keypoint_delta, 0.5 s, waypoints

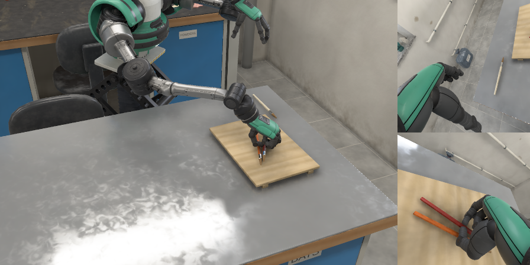R 213 838 1128, 0 100 1, 100 0 -8, 0, tips 18 36 106, 19 55 107, 6 44 63, -10 42 56, -22 42 51. L 187 637 1538, 0 100 0, -92 0 40, 96, tips 15 12 123, 21 -106 124, 4 -106 125, -13 -107 122, -28 -104 102. Camera 861, 0 57 82, 100 0 0

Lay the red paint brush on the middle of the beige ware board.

R500496500494500500504500499t500497500i499506500m500500504r500500502l500499503
